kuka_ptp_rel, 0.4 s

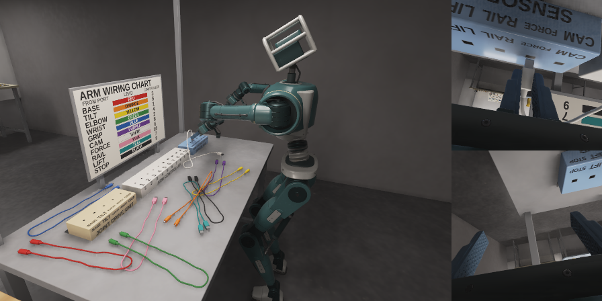R joints 51 84 -47 129 60 -66 48, 461 -345 206, 64 0 -77, 0 100 0, 110. L joints 85 -3 -110 80 35 -72 102, 567 -86 92, 77 -1 -64, 2 100 0, 15. Torso joints 404. Base. Camera -38 1204 598, 27 -88 -39, -95 -31 3

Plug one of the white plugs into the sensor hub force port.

R: PTP_REL {A1 -0.05, A2 0.03, A3 -0.04, A4 0.01, A5 -0.05, A6 0.08, A7 0.03}
L: PTP_REL {A1 -0.38, A2 -0.82, A3 -1.27, A4 -2.73, A5 0.20, A6 2.21, A7 -0.06}
L: GRIP(0.2)
